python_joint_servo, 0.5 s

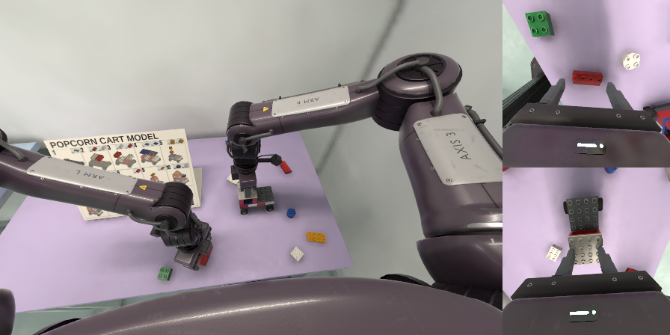R joints 100 15 -113 96 -69 7 79, 451 -31 119, 0 0 -100, -100 -2 0, 44. L joints 96 33 -127 131 -60 -18 69, 279 129 49, 0 0 -100, 92 -39 0, 80. Torso joints 718. Base. Camera 125 -8 661, 60 -7 -80, -12 -99 0
right.servo_j([1.742, 0.267, -1.970, 1.674, -1.201, 0.126, 1.376])
right.gripper.move(0.044)
left.servo_j([1.670, 0.567, -2.222, 2.279, -1.042, -0.308, 1.196])
left.gripper.move(0.080)
torso.move(0.718)
base.move(0.000, 0.000, 0.000)

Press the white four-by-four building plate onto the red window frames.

right.servo_j([1.752, 0.275, -1.959, 1.693, -1.215, 0.128, 1.385])
left.servo_j([1.673, 0.568, -2.221, 2.287, -1.045, -0.311, 1.203])
